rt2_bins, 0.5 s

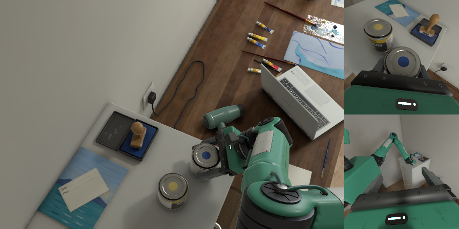R 458 -95 477, -26 93 -26, 96 28 3, 110. L 421 605 43, 23 76 -61, 96 -29 0, 72. Camera 59 837 981, 48 -20 -86, -34 -94 2

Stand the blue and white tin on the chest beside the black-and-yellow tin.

0 128 128 128 128 128 128 0 128 128 121 128 128 128 108
